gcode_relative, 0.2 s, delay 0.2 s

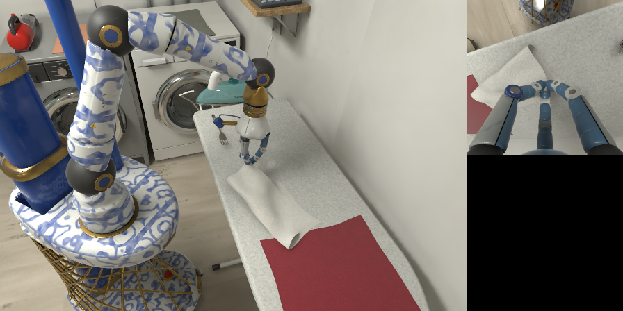R 352 280 951, 1 -14 -99, 0 99 -14, 0, tips 0 -6 146, 5 4 147, -5 3 149. Camera 620 -313 1578, -34 64 -69, 88 48 0

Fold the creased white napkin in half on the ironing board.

G91 G1 X2.0 Y19.2 Z-13.7 A-2.0 B-0.4 C0.1 S30.6
